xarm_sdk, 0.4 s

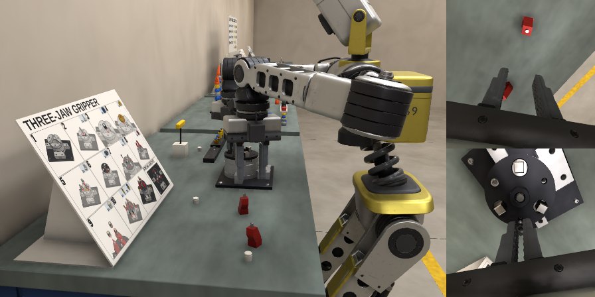R 365 19 964, 0 0 -100, -94 34 0, 9. L 296 300 980, 0 0 -100, -95 -30 0, 36. Base. Camera 242 1135 1257, 13 -96 -26, -99 -13 0
right.set_servo_cartesian([365.4, 18.7, 964.5, -179.9, -0.1, -110.0])
right.set_gripper_position(68)
left.set_servo_cartesian([295.6, 300.3, 979.7, 179.9, -0.2, -72.5])
left.set_gripper_position(278)
base.move(0.0, 0.0, 0.0)

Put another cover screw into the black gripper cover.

right.set_servo_cartesian([364.6, 19.1, 961.8, -179.8, -0.1, -108.9])
right.set_gripper_position(2)
left.set_servo_cartesian([295.6, 300.2, 979.8, 179.9, -0.2, -72.5])
